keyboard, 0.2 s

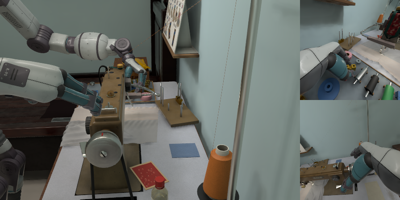R -185 241 537, 14 71 69, 98 0 -20, 119, tips 21 -14 152, 30 130 154, 6 130 155. L -95 517 1246, -22 81 -54, -89 6 45, 11, tips 22 -36 153, 24 -80 155, 9 -54 92. Base. Camera 547, -1 41 91, 100 2 0

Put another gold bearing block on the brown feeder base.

L> x6 thumb -1 -4 0 index 0 7 0
